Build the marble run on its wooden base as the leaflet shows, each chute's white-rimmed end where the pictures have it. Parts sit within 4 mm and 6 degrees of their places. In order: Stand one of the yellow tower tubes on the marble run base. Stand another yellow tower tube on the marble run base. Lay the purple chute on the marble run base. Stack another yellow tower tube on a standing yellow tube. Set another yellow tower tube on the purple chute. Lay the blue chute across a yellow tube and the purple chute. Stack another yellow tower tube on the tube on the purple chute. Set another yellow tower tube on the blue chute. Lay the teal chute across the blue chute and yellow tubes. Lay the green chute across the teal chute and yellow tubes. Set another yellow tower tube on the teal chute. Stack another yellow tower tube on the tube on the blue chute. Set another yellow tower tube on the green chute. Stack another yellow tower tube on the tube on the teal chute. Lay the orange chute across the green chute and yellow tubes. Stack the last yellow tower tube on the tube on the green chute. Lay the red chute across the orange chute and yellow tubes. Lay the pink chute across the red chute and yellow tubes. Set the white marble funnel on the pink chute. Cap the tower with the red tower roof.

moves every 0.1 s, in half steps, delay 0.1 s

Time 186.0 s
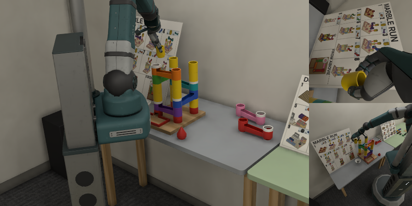C524 R498635726534594506481501598035t516521624i522570625m504572625e470547620

R557466458500512498500
R550494465500512500500
R539516474500510500500
R524526484
R513530491500502500500
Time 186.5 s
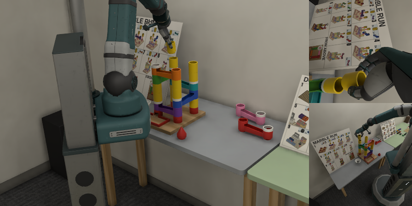C524 R510631717535593504490500600035t516521624i522570625m504572625e471544611

R504522496
hold
hold
hold
R504506500501510508500
R506508501501518514500
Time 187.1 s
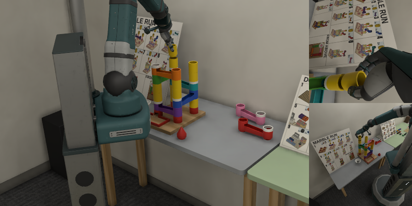C524 R511634716535593503491500600035t516521624i522570625m504572625e471544612

R506510501501514510500
R502510500
R500512498
R500514498
R500516500
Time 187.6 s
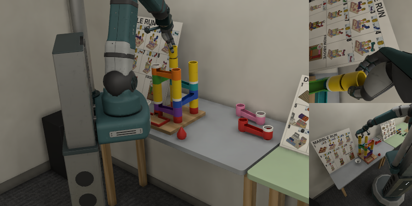C524 R511635716529596501500499600035t516521624i522570625m504572625e472545613

R500514500t500510498i499495499m501496499
R500512500t500503500i500498500m500499500
Rt500499500i500501500m500501500
Rt500497500i500503500m500503500
Rt500495500i500505500m500505500
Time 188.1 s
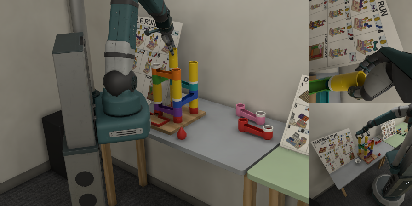C524 R511638716529596501500499600037t516520624i522571625m504572626e472545614

Rt500490500i500511500m500511500
Rt500493500i500509500m500508500
hold
hold
R504488498498502500500
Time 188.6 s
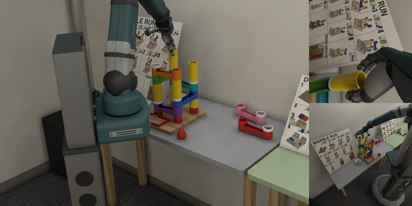C524 R511638716529596501500499600056t515512624i522582625m504582626e472545614

R512472497
R529468495496506502500
R543478491496510504500
R562496482494514503500
R576510470492516503500
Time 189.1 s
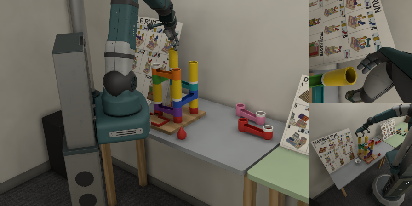C524 R516632715528596498504502600056t515511624i522582625m504583626e473545613

R581524452489518505500
R581532438487520505500
R580540428487520505500
R580544426489520505500t500495500i499505500m500505500
R580546428489520507500t500483500i499517500m500517500
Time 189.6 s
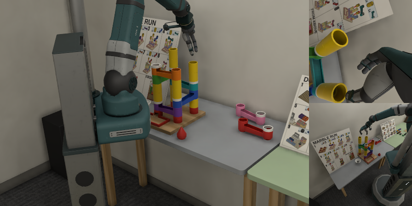C524 R536637702522596484520511597056t515511624i522582625m504583626e480546614

R578548430489520507500t500482500i500520500m501521500
R576550430489518507500t500484499
R572550425491518507500t500491499i500506499
R571550423491518507500t500496499
R569550423491518507500i500501500
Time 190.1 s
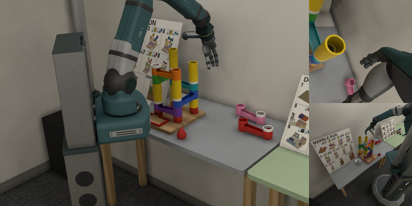C524 R556649684511595472536522591096t515491624i521603625m504604626e489550615

R567552423493518507500
R567552423493520507500
R567552423495520506500
R567554423495518506500
R566556425495518506500
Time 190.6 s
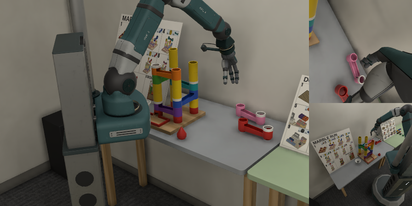C524 R573662664499594465550531581096t515490624i521604625m505604626e502555614

R566558427495518506500
R566558427496516504500
R564556426498516504500
R558554428498516504500
R552552431498514504500
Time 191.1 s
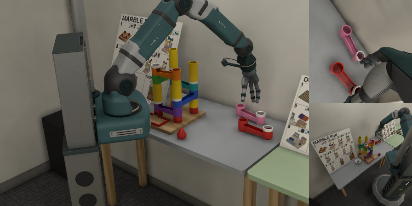C524 R588675647489592462559536572096t515490623i521604625m505604626e517565611

R545546440498512504500
R537538452500510502500
R528528465500508500500
R517520476500504500500
R508512485500502500500
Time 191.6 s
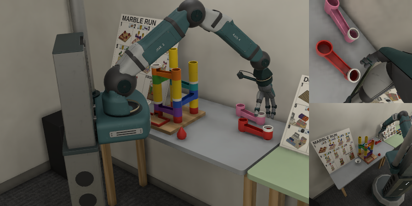C524 R600686631481591463566540563096t515490623i521604625m505604626e527574607

hold
hold
hold
R502522502
R502540504
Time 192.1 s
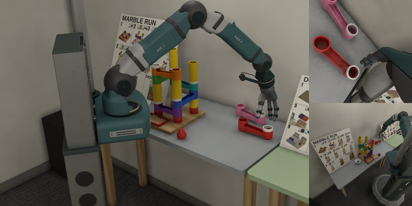C524 R601687629481591463567540563096t515490623i521604625m505604626e528575606

R502552504
R500556502
R502550500
R502542500
R500528500
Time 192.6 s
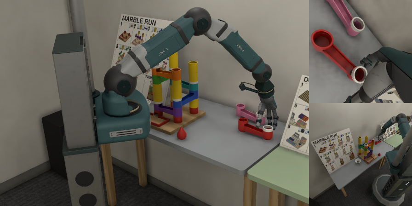C524 R602699630480591463567540563096t515490623i521604625m505604626e532582608

R498518500
R489510491500504500500
R480506482502514500500
R469502475508530503500
R459504471510546503500
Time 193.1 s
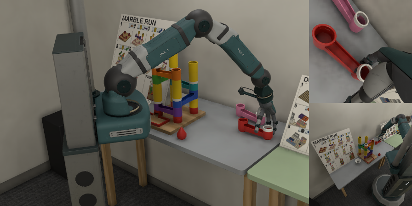C524 R600703628479591464569540560096t515490623i521604625m505604626e532583607

R451506473514556503500
R444504476514558503500
R442502482513558505500
R441502488513558505500
R440504496515560506500
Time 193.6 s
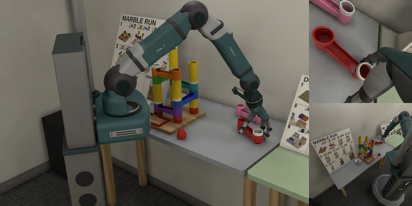C524 R586703623464593490589537525096t515490623i521604625m505604626e528574603

R439504502516560504500
R439504510516558504500
R440504518515558506500
R441502524517558506500
R445500528517558506500
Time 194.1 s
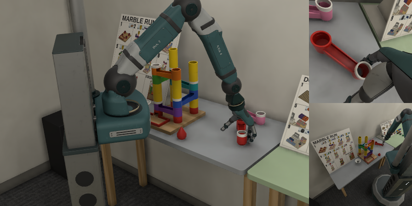C524 R570703625464590524589541481096t515490623i521604625m505604625e522567603

R448498533517558508500
R454498537517558508500
R457498542517556508500
R461496542517554508500
R471498541515550508500
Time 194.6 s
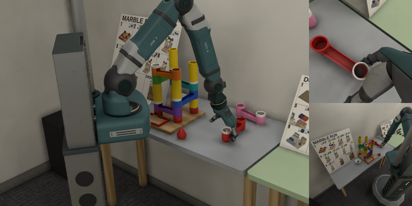C524 R557701635480582553566552446096t515490623i521604625m505604625e515563608

R480500538513542505500
R486502533510530505500
R491502523508520503500
R497504512504512502500
R500504504
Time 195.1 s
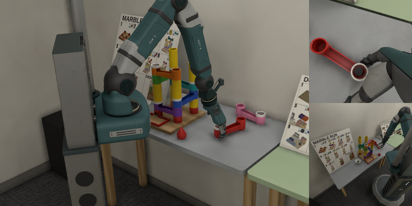C524 R553700644497575566542561433096t515490623i521604625m505604625e512561613

hold
hold
R502486500500498498500
R506468501500494498500
R514464503497484494500
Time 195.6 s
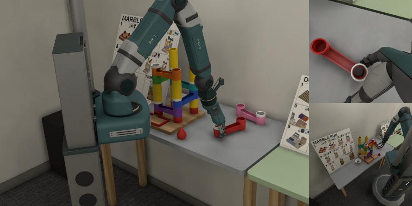C524 R553698645498575567541561433096t515490623i521604625m505604625e511561612

R525470507495474489500t500509501i500495501m500495500
R535480510494462485500t500515501i500488501m500489500
R539488512492452481500t500514501i500488500m500489500
R547490515488446477500t500511500i500490499m500488500
R553490516487442474500t500505500i500491500m500488500
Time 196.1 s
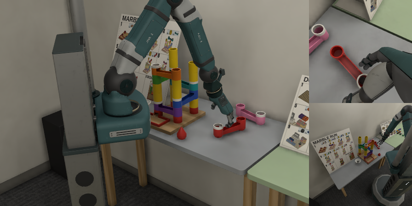C524 R559691646488579561565553445077t515502625i521593626m505595625e508558609

R553494516485442472500t500505500i500495500m500490500
R549496515483442470500t500505500i500495500m499495500
R547502513481444468500t500502500i500499500m499500500
R545508513481446468500t500506500i500496500m500499500
R541512512481452472500t500501500i500498500
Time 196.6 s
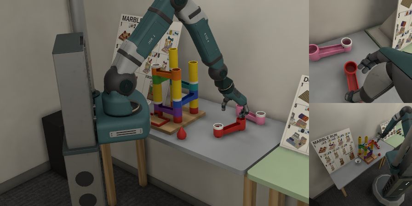C524 R573689650483590540595526483059t515510625i521584625m504584626e512561610

R535512512483458474500t500506500i500495500m500496500
R529512509484466478500t500499500i500500499m500499500
R523510509488472481500i500501500
R517510506491480487500i500502500
R512510503493486491500
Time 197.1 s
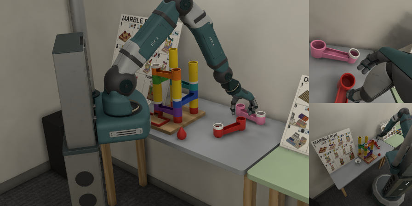C524 R581691652492597521599505515053t515514625i521581625m504581626e516565612

hold
R502506500500498498500
R500504500
hold
R498506502
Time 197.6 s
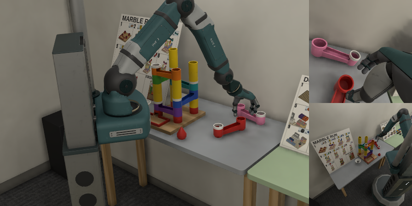C524 R584692652496599517597500523056t515512625i521583625m504582626e517566613

R495518513500496500500
R490532523500494500500
R492538519
R497536510t500504500i500496500m500496500
R500526502t500506500m500498500
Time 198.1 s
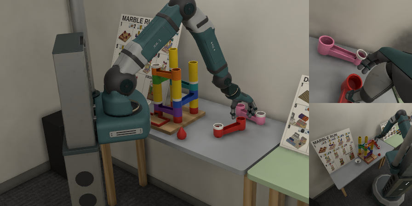C524 R582698656495599517597500526056t515512625i521582625m504582626e519569615

R500516500t500504500i500496500m500495500
R500510500t500510500i500490500m500495500
R500508500t500504500i500495500m500495500
Rt500504500i500495500m500495500
R500506500t500499500i500499500m500494500
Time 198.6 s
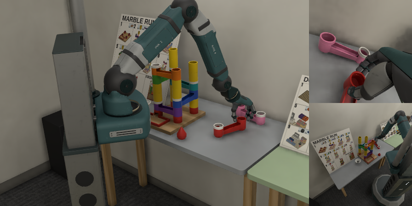C524 R582700656495598517597500526039t515520625i521573625m504575626e521572617

Rt500506498i500496499m500499499
Rt500511498i500493499m500499499
Rt501514497i500492499m500499499
Rt501514497i500491498m500496499
R500500500
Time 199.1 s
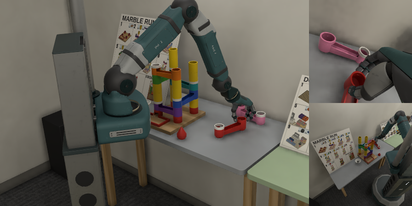C524 R582701656496598517597500526035t515522624i521572625m504573625e521572617

R500484502t501514498i499490498m500494499
R495462508500498500500t501514497
R484438516500496500500m500495499
R471424527500492502500
R460416536500490504500t502512498i500492499m500496499
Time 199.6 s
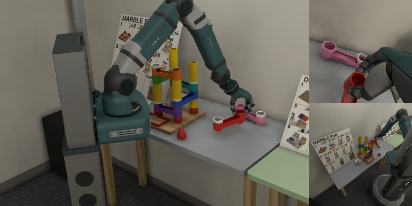C524 R580690658495598517596500528035t515522624i521571625m504572625e516567615

R453412543500490504500t502513497i500491498
R447412547500488504500
R443412546500488502500t501515497i499490498
R443412544500488502500t501514497
R447412543500488502500i499491498
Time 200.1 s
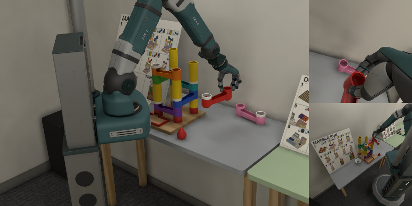C524 R567666669492598516593502538035t515522624i521571625m504572625e498552611

R447412543500488502500
R445410542500486500500t502513497
R443408542500486500500
R443410544500486502500
R440416550500486502500
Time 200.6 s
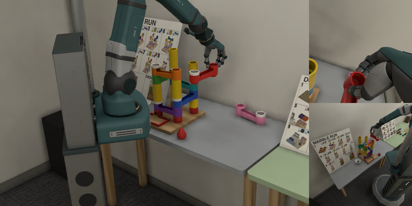C524 R553642679490598515587502549035t515522624i521571625m504572625e482544603

R440424554500486502500
R444440554502488504500
R450458553504492504500
R459486548504496504500
R466510541504496504500
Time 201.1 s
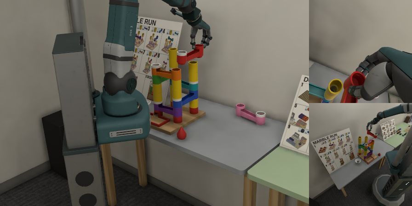C524 R539625692486598515582503558035t516522624i521571625m504572625e473542600

R477526526502498504500
R489528511t501509498i500494498m500497499
R494520503
Rt501510498
Rt501513498i499492499
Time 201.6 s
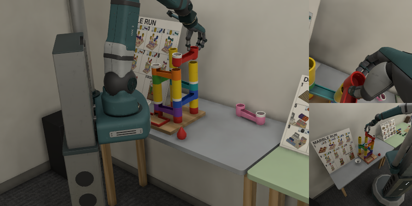C524 R535629696483597516581504559035t515522624i521571625m504572625e474542603

R500504500t501514497i499491499m501496499
R500502498t501515497
R504486496t501514497
R509474491t501513497
R520482480498502498500
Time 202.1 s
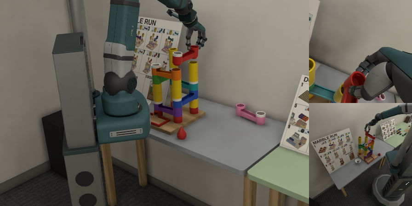C524 R535627696483597516581504558035t515522624i521571625m504572625e474542602

R534500467494502497500t501511498i500492498m500497499
R545530458494504495500
R551558453494504495500i500493498
R553580453494506495500i499492498
R553594455494506495500t502514497i499491498m500496499
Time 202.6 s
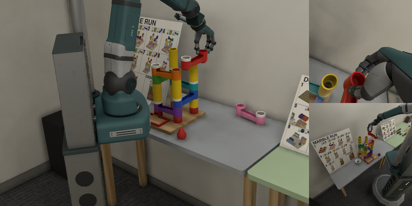C524 R545633686487598512583504556035t515522624i521571625m504572625e476542601

R547600459496506496500t502516497i499489498m500495499
R538602460498506496500t502518496
R532604459498506496500
R531606457498506496500t502516496
R531604455498506496500t501515497
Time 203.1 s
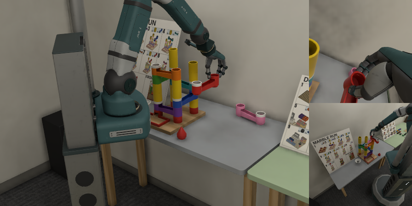C524 R556659676491599510586503551034t515523624i521571625m504572625e488547609

R529602455498508496500t501514497i500490498
R527598457498508498500t501513497m500496499
R522594460498508498500i499491498
R517584472t501512498
R512572481i499492498
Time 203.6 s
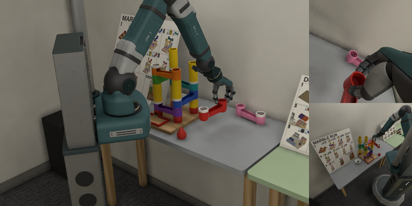C524 R562682667493599510589501546035t515522624i521571625m504572625e503557616

R507556489500502500500
R501540492t501508498i500495499m501498499
R498522496
R500510498
Rt501510498i500493499
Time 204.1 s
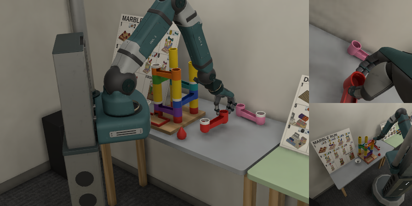C524 R564695664494599510590501544035t515522624i521571625m504572625e511564620

Rt501513497i500492498m500496499
Rt502515497i499491498
R500512498
R500522498500502502500i499491498
R500526498
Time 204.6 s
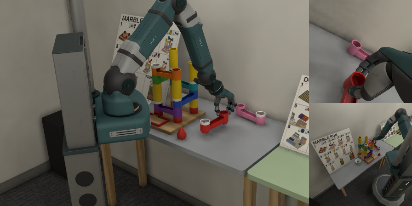C524 R564696664494599510590501544035t515522624i521571625m504572625e511565620

R500524500
R500520500
R500514500t501510498i500493498m500497499
R500508500t500503500i500498500m500499500
R500506500t500499500i500501500m500501500
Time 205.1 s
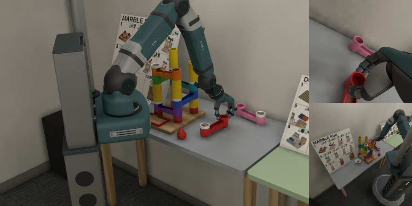C524 R564700664493599510590502544035t516522624i521571625m504572625e514568622

Rt500497500i500503500m500503500
Rt500495500i500505500m500505500
R500502498t500490500i500511500m500510500
Rt500492500i500508500m500507500
Rt500495500
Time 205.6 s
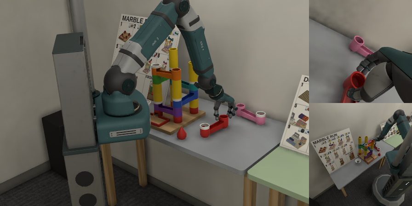C524 R564700664493599510590502544051t515514624i521579625m504580625e514568622

hold
R500502500
R498486500502502500500
R496470498502504504500
R493464493503512510500
R485468488504522519500t500495500i500505500m500505500
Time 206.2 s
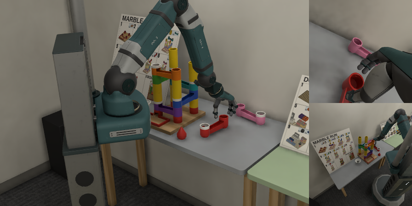C524 R563697663492599511591503542056t515511624i521582625m504582625e512565620

R480476482505532527500t500483500i500517500m500517500
R474482477505540533500t500482500i500521500m500521500
R471486473504546537500t500484499
R467488470502552536500t500492499i500507499m500508500
R463490468502554536500
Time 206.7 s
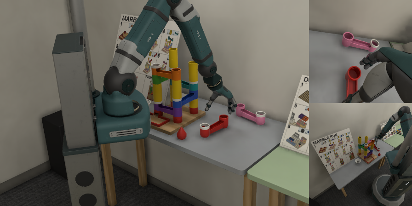C524 R558690659475595519596522518090t515495625i521601625m504600625e506559615

R463492470500556534500
R465494470496556534500
R467496470495556532500
R471498473493550527500
R472500477491544523500
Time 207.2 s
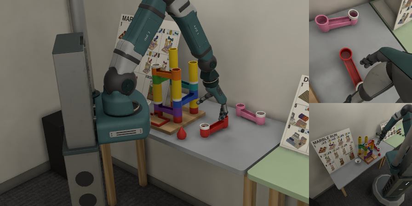C524 R547686651460584538578552466096t515490624i521603625m504604626e502555611

R476500481492536517500
R480500484495530513500
R485500488495522510500
R489502493495516508500
R494504495
